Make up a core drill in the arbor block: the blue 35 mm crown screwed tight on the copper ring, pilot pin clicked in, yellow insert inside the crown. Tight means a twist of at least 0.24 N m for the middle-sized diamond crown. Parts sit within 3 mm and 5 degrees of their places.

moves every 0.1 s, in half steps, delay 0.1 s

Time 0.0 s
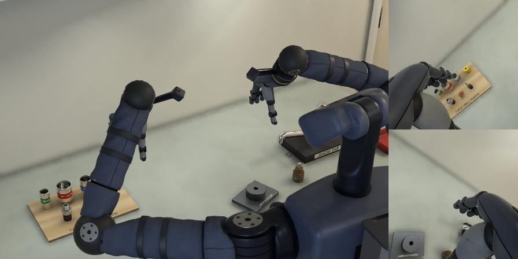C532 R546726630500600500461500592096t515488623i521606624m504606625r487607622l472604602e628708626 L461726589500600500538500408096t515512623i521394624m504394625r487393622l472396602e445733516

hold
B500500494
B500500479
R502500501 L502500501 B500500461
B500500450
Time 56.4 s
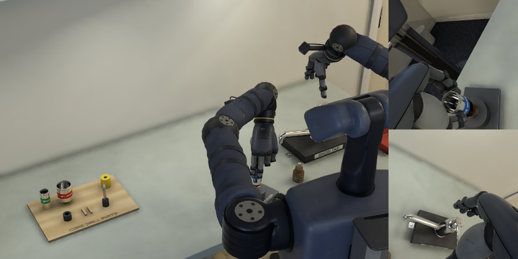C532 R589731673500600500478500597096t515488623i521606624m504606625r487607622l472604602e661713615 L544781637499600499508501600028t515475624i524433625m506432625r490457556l478458551e515722594

L498498500500502500500t500501500i500499500m500499500
L498498500500494500500t500502500i500497500m500497500r500501500
L500500500500472500500t500503500i500496500m500496500
L500500500500440500500t500506500i500493500m500493500r500501502l500501501e466502494
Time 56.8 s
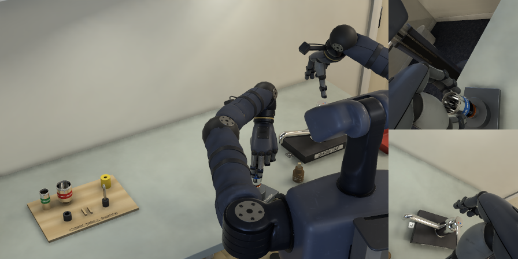C532 R589731673500600500478500597096t515488623i521606624m504606625r487607622l472604602e661713615 L544781637499600498500502600034t515478624i524429625m506429626r490458556l478458551e514723594

L498500499500414500500i500493500m500494500
L498500499500404500500t500504500r500501505l501502505e419496481
L498500499500402500500l501501504
L500498498502400500500l501502504e398490461
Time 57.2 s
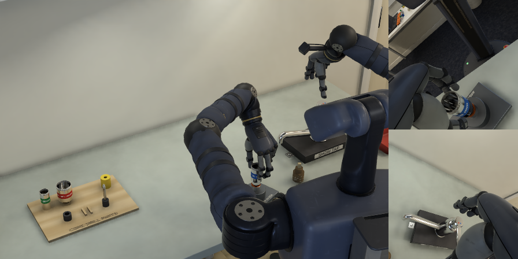C532 R589731673500600500478500597096t515488623i521606624m504606625r487607622l472604602e661713615 L543782637499600498438501578046t515483624i524423626m506423626r490459561l479460555e499723590

L501498498501400498500r500500502l500501504e400482455
L500498498501402498500r500500502l500500504
L500498498501402498500r500500502l500500502e419472446
L500498500501402498500r500500502
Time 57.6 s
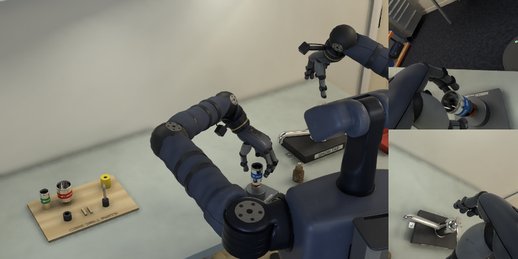C532 R589731673500600500478500597096t515488623i521606624m504606625r487607622l472604602e661713615 L544781636500600498401501516046t515484624i524423626m506423626r490459563l478461559e479718580

L502498500502402500500r500500502e450446448
L501498498502404500500r500500502e477422458
L501498498501410498500
L502498500501426498500e529406483
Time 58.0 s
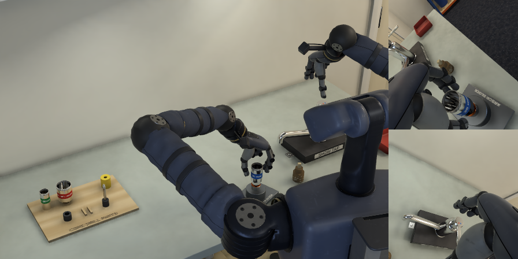C532 R589731673500600500478500597096t515488623i521606624m504606625r487607622l472604602e661713615 L544781636501600499415501448046t515484624i524422626m506423626r490459566l478461559e474702571

L502498500500446500500e539422492
L500498500500472500500
hold
hold
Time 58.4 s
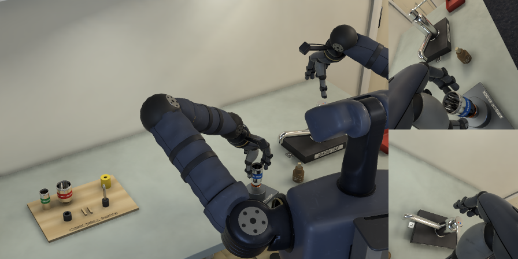C532 R589731673500600500478500597096t515488623i521606624m504606625r487607622l472604602e661713615 L544781636502600500430501428046t515484624i524422626m506423626r490459566l478461559e479692570

hold
L500500498500504500500t500494500i500506500m500507500
L502500500500506500500t500488500i500512500m500513500e484524500
L500502500500512500500t500488500i500513500m500513500e473540500
